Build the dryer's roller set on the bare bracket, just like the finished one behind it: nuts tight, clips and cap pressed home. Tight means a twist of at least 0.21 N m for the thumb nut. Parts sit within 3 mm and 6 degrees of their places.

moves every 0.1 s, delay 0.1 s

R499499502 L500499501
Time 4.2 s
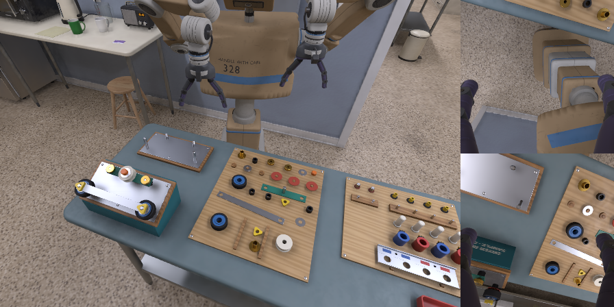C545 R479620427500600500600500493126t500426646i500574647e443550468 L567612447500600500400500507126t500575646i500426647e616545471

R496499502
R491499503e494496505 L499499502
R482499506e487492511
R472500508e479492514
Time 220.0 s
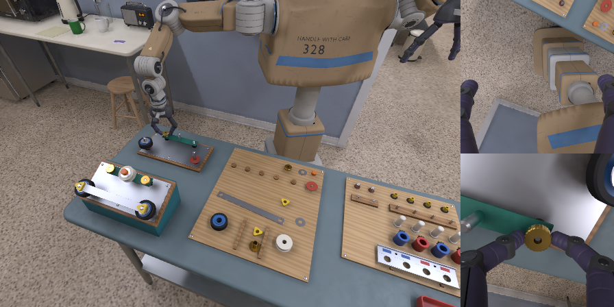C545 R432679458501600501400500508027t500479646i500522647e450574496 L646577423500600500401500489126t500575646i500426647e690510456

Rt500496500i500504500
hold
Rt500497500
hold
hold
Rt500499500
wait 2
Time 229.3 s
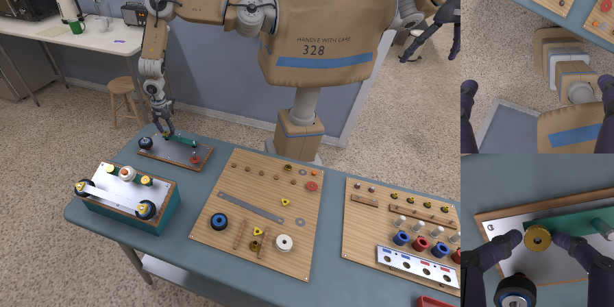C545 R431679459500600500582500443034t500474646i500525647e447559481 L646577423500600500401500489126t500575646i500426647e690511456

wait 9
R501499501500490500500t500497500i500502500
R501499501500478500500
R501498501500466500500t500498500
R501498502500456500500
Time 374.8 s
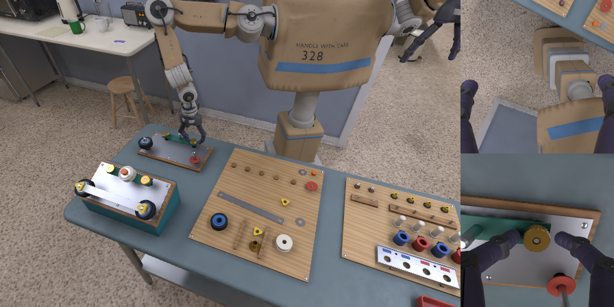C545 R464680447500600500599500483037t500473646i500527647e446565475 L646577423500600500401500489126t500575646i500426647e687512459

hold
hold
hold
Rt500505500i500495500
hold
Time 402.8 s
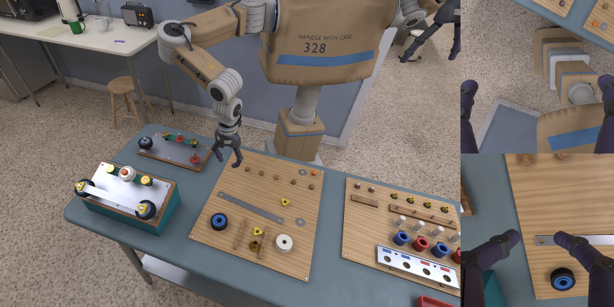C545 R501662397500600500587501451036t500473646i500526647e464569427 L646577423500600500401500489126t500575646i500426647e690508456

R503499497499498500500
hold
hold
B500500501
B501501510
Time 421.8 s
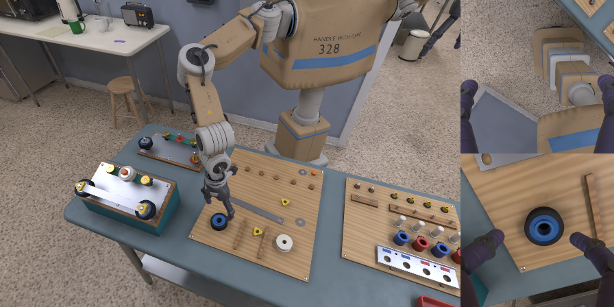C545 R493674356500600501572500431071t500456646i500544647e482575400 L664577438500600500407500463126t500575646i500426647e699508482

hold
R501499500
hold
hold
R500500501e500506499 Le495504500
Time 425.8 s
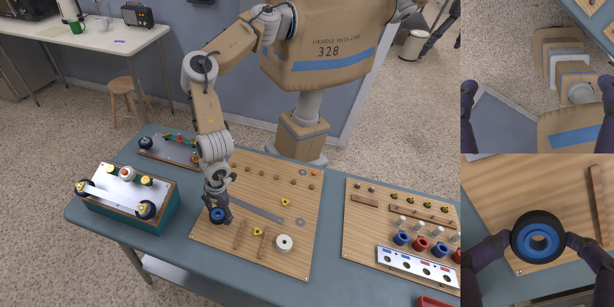C545 R491674359500600499572500431052t500466646i500535646e478576404 L664577438500600500407500463126t500575646i500426647e698509483

R488476534
R488479537
R487482538
R487486538
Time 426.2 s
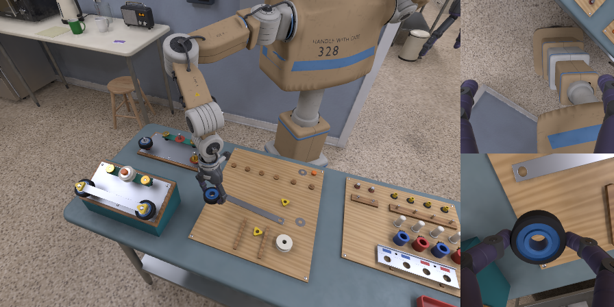C545 R485665374500600499572500431052t500466646i500535646e466570417 L664577438500600500407500463126t500575646i500426647e698509483

R486489539
R486492537
R486495536e488495530
R487498537
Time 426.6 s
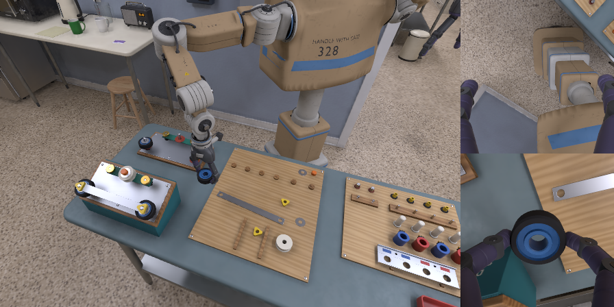C545 R480662388500600499572500431052t500466646i500535646e459566432 L664577438500600500407500463126t500575646i500426647e697509483

R487500538
R486501539e493494533
R485501540
R486502538
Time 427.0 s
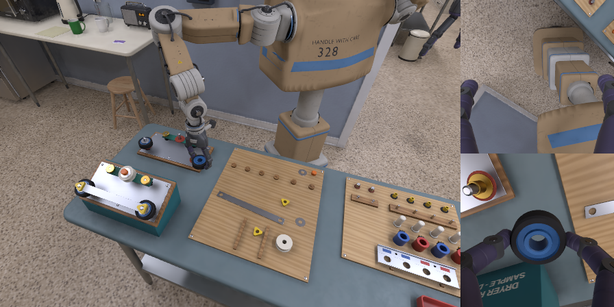C545 R473663407500600499572500431051t500467646i500535646e456563448 L664577438500600500407500463126t500575646i500426647e697509483

R488503536
R489503531e500496525
R491504524
R494503518
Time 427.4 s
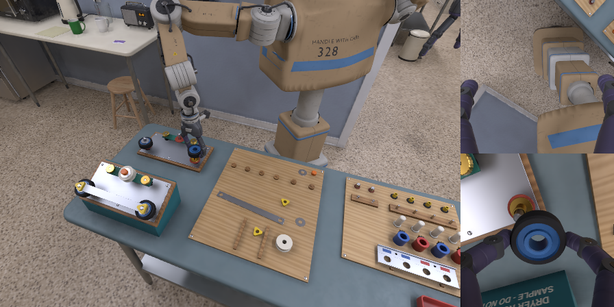C545 R468666420500600500572500431051t500467646i500535646e456561459 L664577439500600500407500463126t500575646i500426647e698509483

R496502513
hold
hold
hold
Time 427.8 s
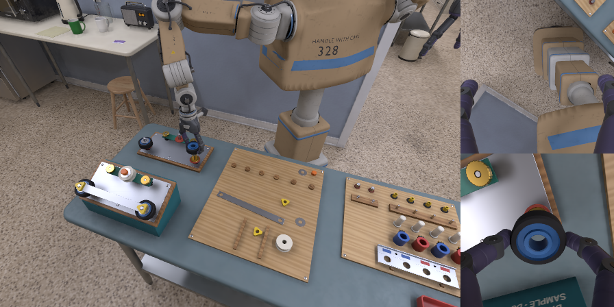C545 R467667423500600500572500431051t500467646i500535646e456560462 L664577438500600500407500463126t500575646i500426647e698509483

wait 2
R500500502
R500502502
R501503502
R501504502
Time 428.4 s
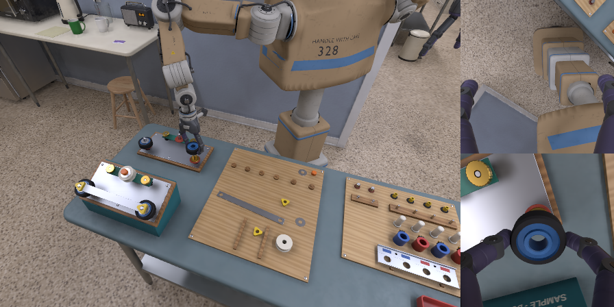C545 R467668423500600500572500431051t500467646i500535646e456561461 L664577438500600500407500463126t500575646i500426647e698509483

R501504501
R501503501
R501503501
R501503501
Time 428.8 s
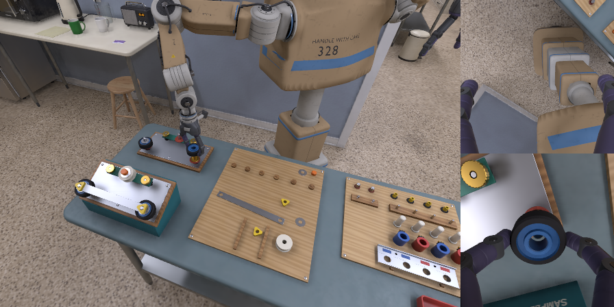C545 R467670423500600500572500431051t500467646i500535646e456562460 L664577438500600500407500463126t500575646i500426647e698509483

R501504502
R500504502
R500503502
R501503502
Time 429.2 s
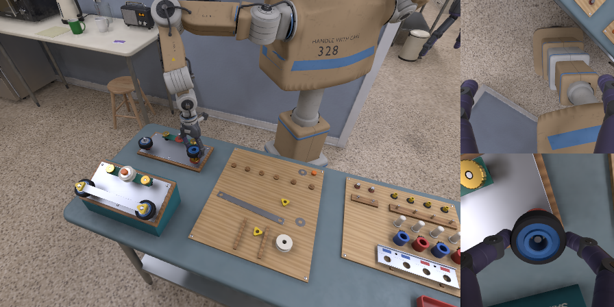C545 R467673423500600500572500431051t500467646i500535646e456562459 L664577438500600500407500463126t500575646i500426647e698509483

R501504501
R500504501
R500503501
R501503501
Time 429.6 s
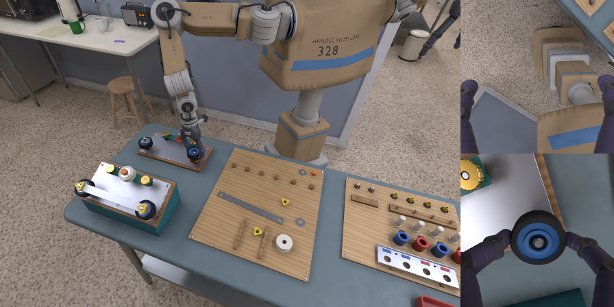C545 R467675423500600500572500431051t500467646i500535646e455563457 L664577438500600500407500463126t500575646i500426647e698509483

R501504501
R501504501
R501504502
R500503502e500505499
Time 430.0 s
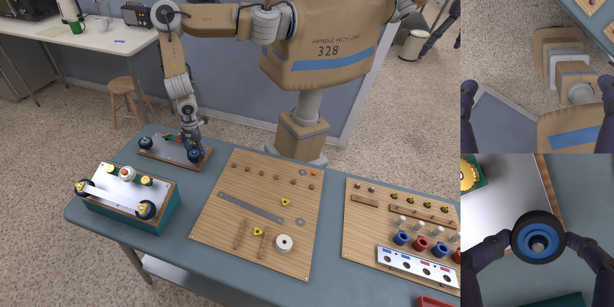C545 R467678423500600500572500431051t500467646i500535646e455564456 L664577438500600500407500463126t500575646i500426647e698509483

R501503502
R501503502
R501502502
hold
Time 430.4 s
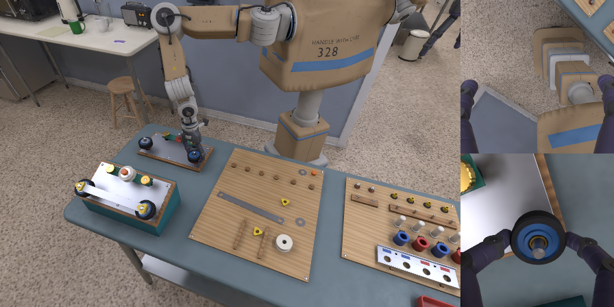C545 R467679423500600500572500431051t500467646i500535646e455566455 L664577438500600500407500463126t500575646i500426647e697509483

R501498501
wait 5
Rt500510498i500486498
Rt500502500i500497500
Rt500498500i500501500
Rt500496500i500503500
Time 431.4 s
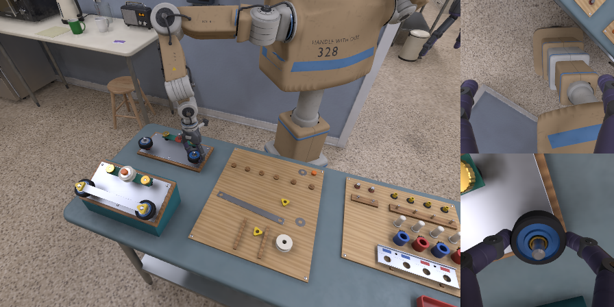C545 R467679423500600500572500431056t500464646i500537647e455566455 L664577438500600500407500463126t500575646i500426647e697509483

Rt500493500i500506500
Rt500491500i500509500
Rt500494500i500506500
Ri500502500
R500497501
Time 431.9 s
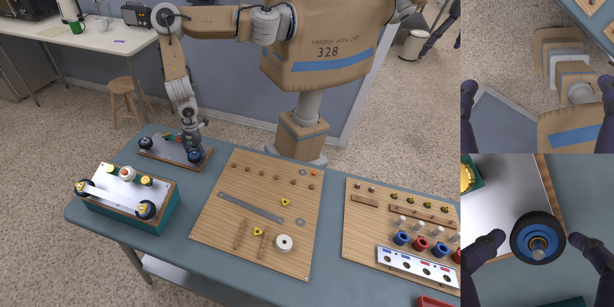C545 R467679423500600500572500431071t500456646i500543647e455566455 L664577438500600500407500463126t500575646i500426647e697509483

R501491501
R501484502
R500480502
R500479501
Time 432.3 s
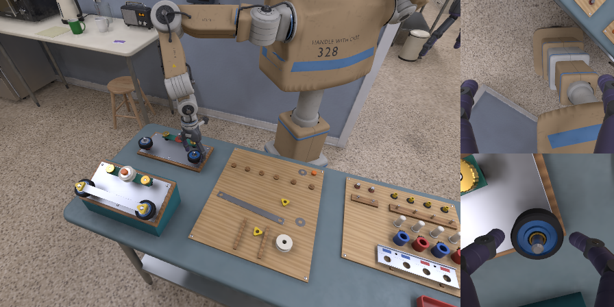C545 R467674423500600500572500431070t500456646i500543647e456563459 L664577438500600500407500463126t500575646i500426647e697509483

R500482501
R500486501
R500493501
R500497501
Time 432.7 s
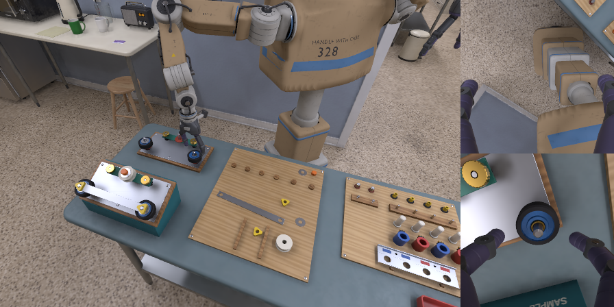C545 R467668423500600500572500431070t500456646i500543647e456560461 L664577438500600500407500463126t500575646i500426647e697509483

hold
hold
R504497499t500501500i500498500
R507495496t500506499i500491499
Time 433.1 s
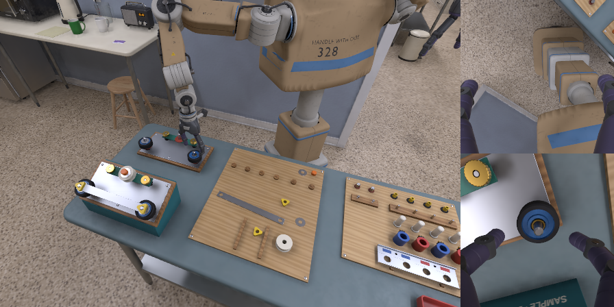C545 R467668422500600500572500431070t500456646i500543647e456560461 L664577438500600500407500463126t500575646i500426647e697509483

R509492493t500503500i500495500
R511490490t500509499i500488498
R515491486500501500500t500498500i500504500
R519493481500502500500
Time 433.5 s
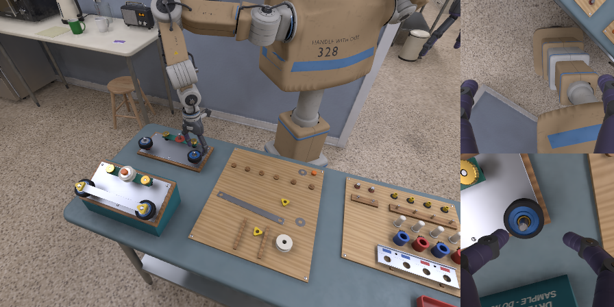C545 R472665417500600500572500430054t500463645i500534646e456561456 L664577438500600500407500463126t500575646i500426647e697509483

R524496476500502500500i500507501e501511470
R527498472500503500500
R528499470500503500500
R529499468500503500500
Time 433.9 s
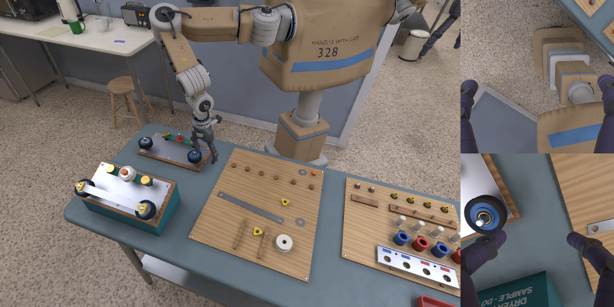C545 R483664405500600500569500427066t500458646i500541647e457565441 L664577438500600500407500463126t500575646i500426647e697509483

R529499469500503500500
R529499470500503500500
R529499470499503500500
R529498470499503500500
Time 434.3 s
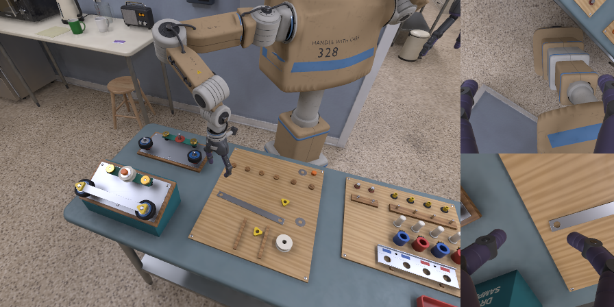C545 R497664389500600500565500424066t500458646i500541647e463570424 L664577438500600500407500463126t500575646i500426647e697509483

R528498471500503500500
R529499471500503501500e524505464
R530500469499503501500
R529500470499502500500
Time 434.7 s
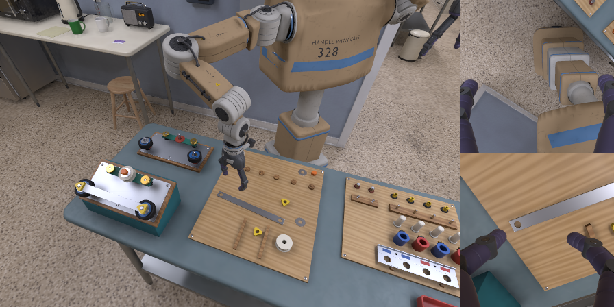C545 R509665375499600500561501421066t500458646i500541647e473572408 L664577438500600500407500463126t500575646i500426647e697509483

R529500471499502500500
R529500470499503500500
R529501470499503500500
R529502471499503500500
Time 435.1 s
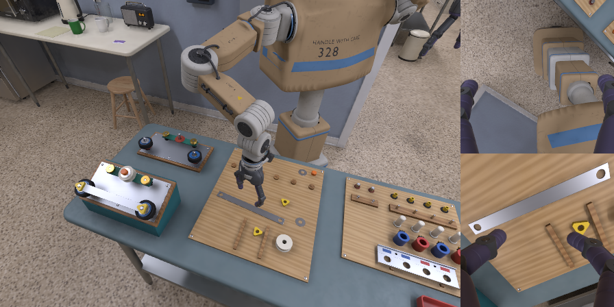C545 R521666362500600500558501419066t500458646i500541647e486575396 L664577438500600500407500463126t500575646i500426647e697509483

R530501471499503500500
R530501470499503500500e543501478
R528505472499503500500
R528509473499503500500
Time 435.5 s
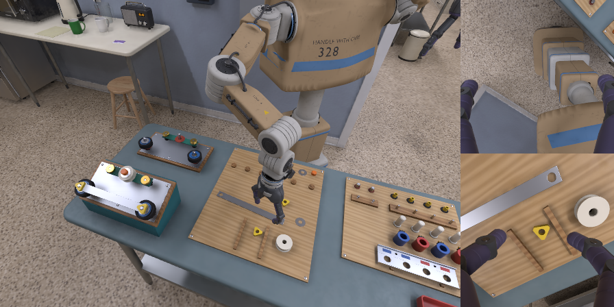C545 R535668347500600501554501416066t500458646i500541647e504576387 L664577438500600500407500463126t500575646i500426647e697509483

R524512478
R519510482499502501500
R515509486
R512507489
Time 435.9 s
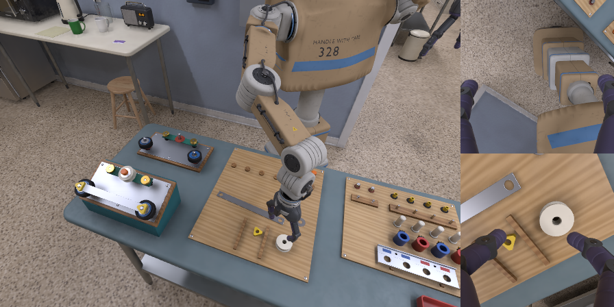C545 R543674339500600501552501414066t500458646i500541647e523580384 L664577438500600500407500463126t500575646i500426647e697509483

R508505493
R506502496
R503499498
R501498501499500500500
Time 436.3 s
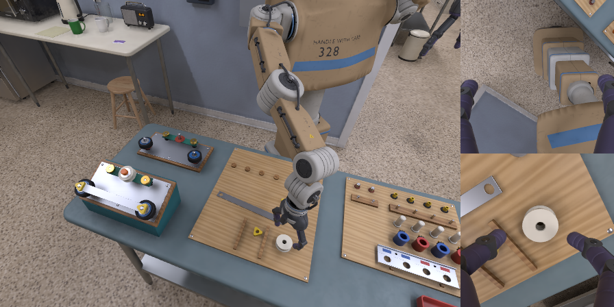C545 R545675336500600501552501414066t500458646i500541647e534583384 L664577438500600500407500463126t500575646i500426647e697509483

hold
hold
hold
hold
R499501503e505503501
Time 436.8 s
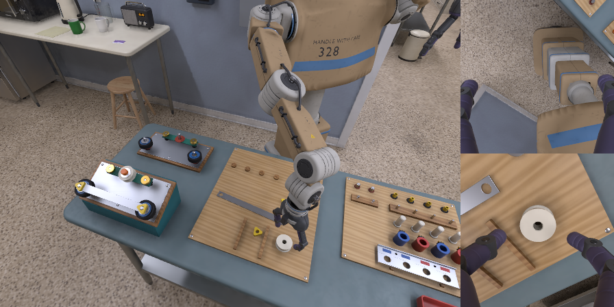C545 R545675336500600500552500414066t500458646i500541647e534583384 L664577438500600500407500463126t500575646i500426647e697509483

R499505502
R499509502
R499510501
R500510501
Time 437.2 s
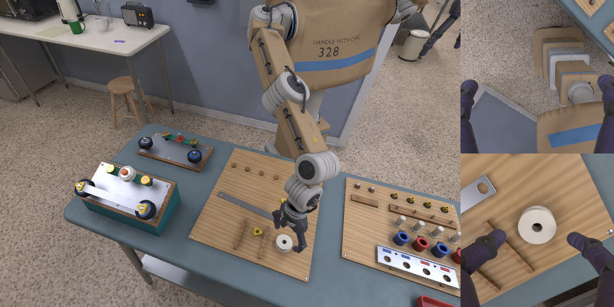C545 R545679335500600500552501414066t500458646i500541647e539587386 L664577438500600500407500463126t500575646i500426647e697509483

R500510502
R499512503
R499511503
R500508503
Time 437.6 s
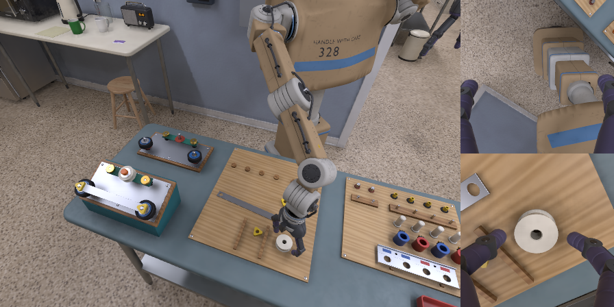C545 R545685335499600501552501414066t500458646i500541647e541592388 L664577438500600500407500463126t500575646i500426647e697509483

R500506503
R499502503
R499499503
hold
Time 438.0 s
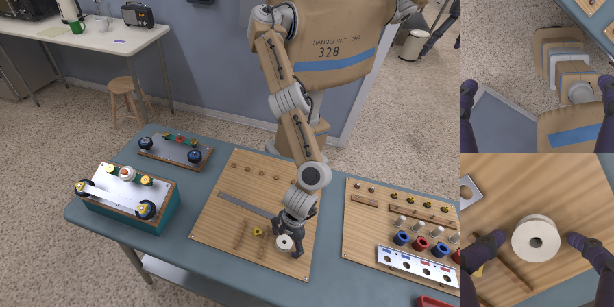C545 R545687335500600500552500414065t500458646i500540646e541593388 L664577438500600500407500463126t500575646i500426647e697509483

Ri500501500
Rt500505500i500495500
hold
Rt500505500
Rt500505500i500495500
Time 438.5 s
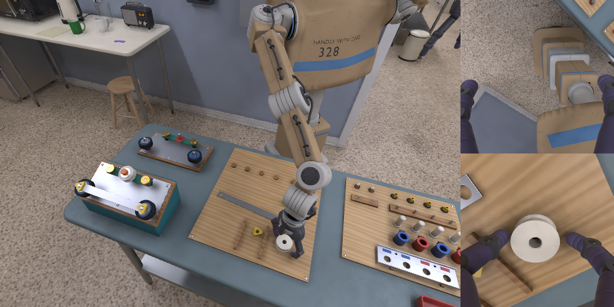C545 R545687335500600500552500414059t500463646i500538646e541593388 L664577438500600500407500463126t500575646i500426647e697509483

Rt500505500i500495500
Rt500505500
Rt500505500i500501500
Rt500504500i500501500
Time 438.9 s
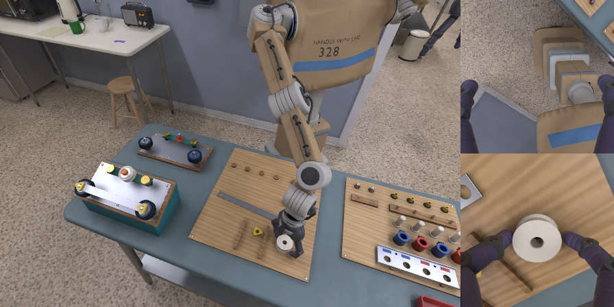C545 R545687335500600500552500414051t500469646i500536646e541593388 L664577438500600500407500463126t500575646i500426647e697509483

Rt500504500
Rt500504500
Rt500504500
Rt500504500
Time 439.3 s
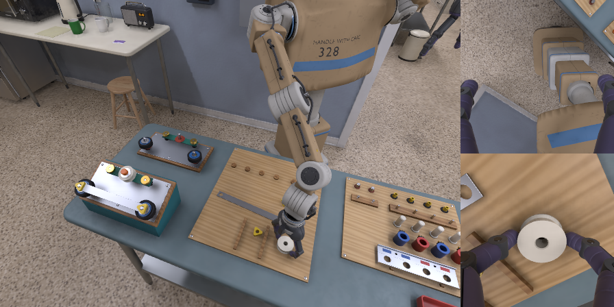C545 R545687335500600500552500414046t500474646i500537646e541593388 L664577438500600500407500463126t500575646i500426647e697509483

Rt500501500
Rt500503499i500493500
Rt500507498i500486498
Rt500510497i500482497
hold
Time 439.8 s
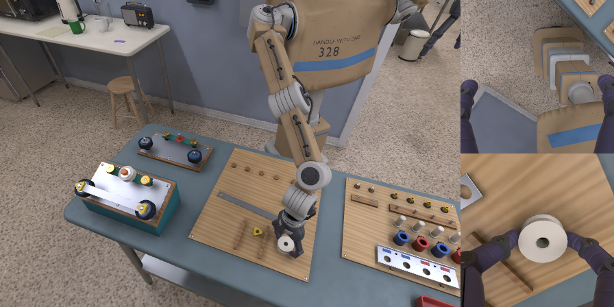C545 R545687335500600500552500414043t500475645i500535646e541593388 L664577438500600500407500463126t500575646i500426647e697509483

Rt500511497i500483497
R499495504
R500491504
R500487503
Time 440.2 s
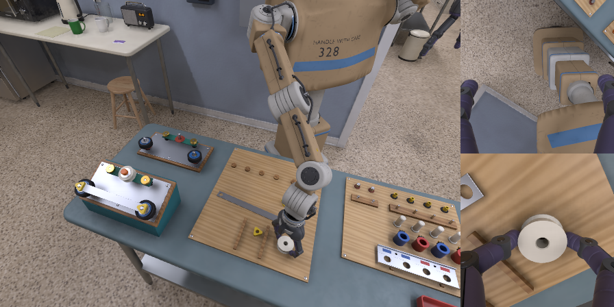C545 R545686335500600500552500414043t500475646i500535646e541592388 L664577438500600500407500463126t500575646i500426647e697509483

R500484503
R498481505e489485493
R495479508
R493475512e459476490
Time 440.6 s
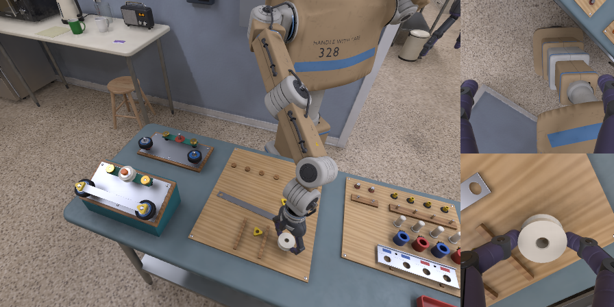C545 R544678336499600500552500414043t500475646i500535646e535586385 L664577438500600500407500463126t500575646i500426647e697509483

R490473516
R485474521
R482477525 L500499502
R479482529e458487508
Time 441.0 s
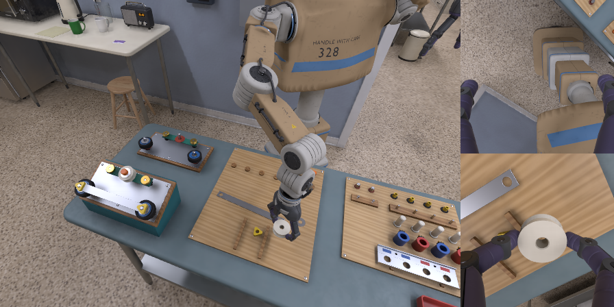C545 R537667344499600499552499414042t500475646i500535646e512577385 L664577438500600500407500463126t500575646i500426647e697509483

R475487532e459486511
R473491535
R473493536
R473494535
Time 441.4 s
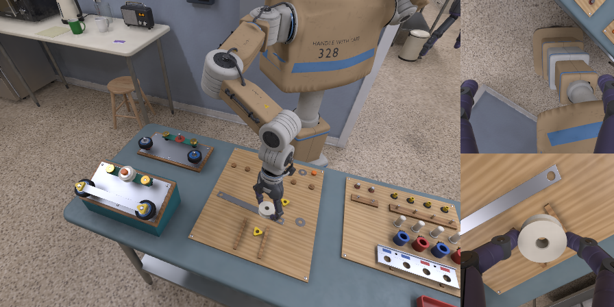C545 R525664358499600499552499414042t500475646i500534646e493573392 L664577438500600500407500463126t500575646i500426647e697510483

R473495535
R474495534
R474495535
R474495535e473494525
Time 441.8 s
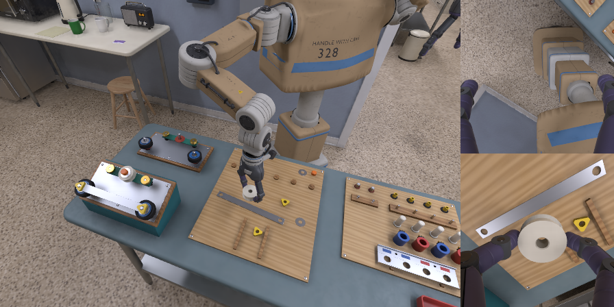C545 R514662373500600499552500414042t500475646i500534646e478572403 L664577438500600500407500463126t500575646i500426647e697510483

R473496534
R474497533
R474498533
R475497533
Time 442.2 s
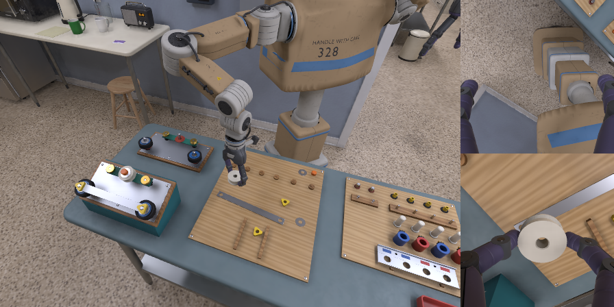C545 R502661387500600499552500414042t500475646i500534646e466570417 L664577438500600500407500463126t500575646i500426647e697509483

R476498534
R476498533
R475497531
R474498531
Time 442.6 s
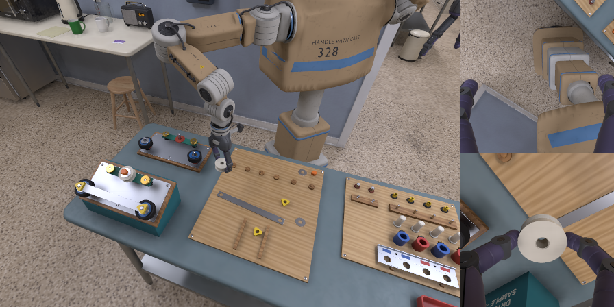C545 R492661399500600500552500414042t500475646i500534646e459568433 L664577438500600500407500463126t500575646i500426647e697509483

R474500532
R474501532
R474500534e495494543
R475499534
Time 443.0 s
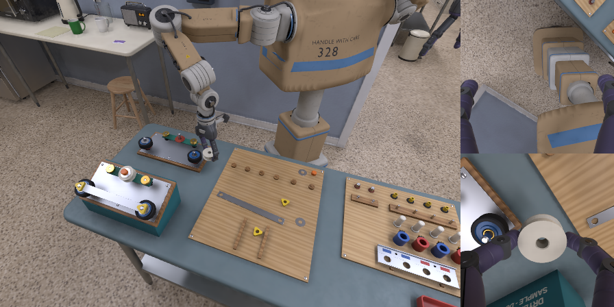C545 R479662415500600500552500414042t500475646i500534646e455565452 L664577438500600500407500463126t500575646i500426647e697509483

R474500534
R474500534
R474501533e506495539
R474501532
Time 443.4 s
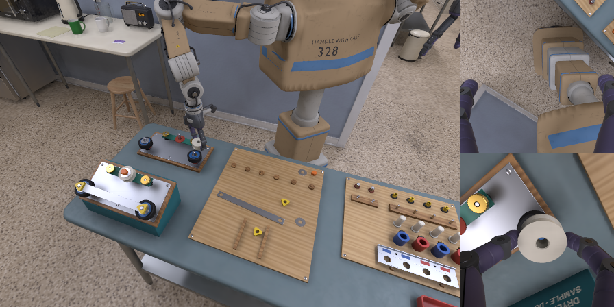C545 R467663430500600500552500414042t500475646i500534646e457562470 L664577438500600500407500463126t500575646i500426647e697509483

R474501533
R475502532
R477503530
R480502526e506487510
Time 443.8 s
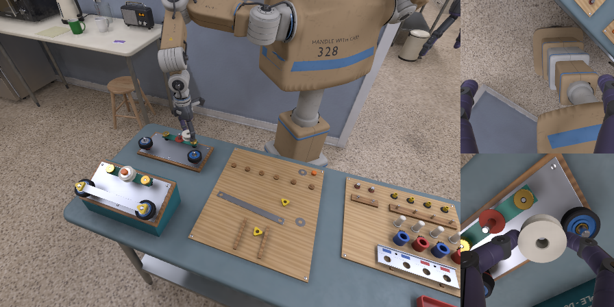C545 R458664442500600500552500414042t500475646i500534646e461559483 L664577439500600500407500463126t500575646i500426647e697509483

R482502523e503480501
R484503520e502484497
R486503517e501490496
R488504514e500493496
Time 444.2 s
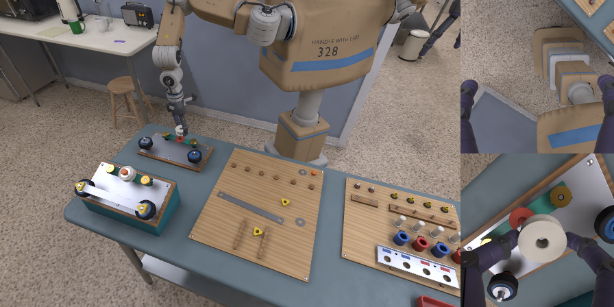C545 R450666450500600500552500414042t500475646i500534646e462552482 L664577438500600500407500463126t500575646i500426647e697510483

R491504512
R494503509
R496502506
hold
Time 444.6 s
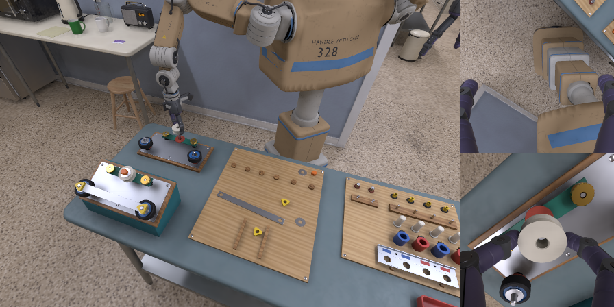C545 R447668454500600500552500414042t500475646i500534646e462552482 L664577439500600500407500463126t500575646i500426647e697509483

R500499501
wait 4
R501499501
R501502501
R500504501
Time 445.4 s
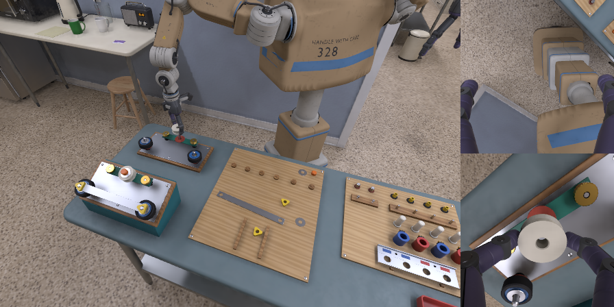C545 R447669454500600500552500414042t500475646i500534646e462553482 L664577439500600500407500463126t500575646i500426647e697509483

R500504501
R501503501
R501503500
R501504500
